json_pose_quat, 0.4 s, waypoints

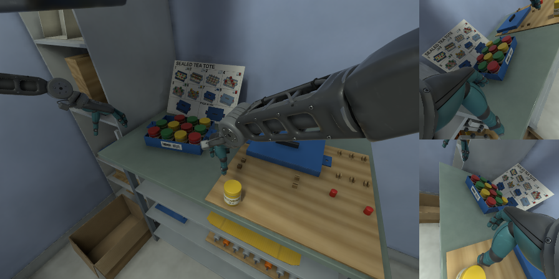R 192 -247 119, 0 0 -100, 85 53 0, 71, tips 15 4 124, 23 90 125, 7 90 125, -10 40 66. L 303 246 114, 0 0 -100, -71 71 0, 96, tips 15 12 123, 21 -106 124, 4 -106 125, -13 -107 122. Base. Camera -242 -350 532, 77 23 -59, 26 -97 -5
{"right": {"position": [0.192, -0.247, 0.119], "rotation": [0.001, -0.486, -0.874, -0.002], "gripper": 0.071, "thumb": [0.015, 0.004, 0.124], "index": [0.023, 0.090, 0.125], "middle": [0.007, 0.090, 0.125], "ring": [-0.010, 0.040, 0.066]}, "left": {"position": [0.303, 0.246, 0.114], "rotation": [0.000, -0.383, 0.924, 0.000], "gripper": 0.096, "thumb": [0.015, 0.012, 0.123], "index": [0.021, -0.106, 0.124], "middle": [0.004, -0.106, 0.125], "ring": [-0.013, -0.107, 0.122]}, "base": [0.000, 0.000, 0.000]}

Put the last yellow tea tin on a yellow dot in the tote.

{"right": {"position": [0.142, -0.299, 0.107], "rotation": [-0.001, -0.500, -0.866, 0.002], "thumb": [0.015, 0.003, 0.124]}, "left": {"rotation": [0.000, -0.383, 0.924, 0.001]}}
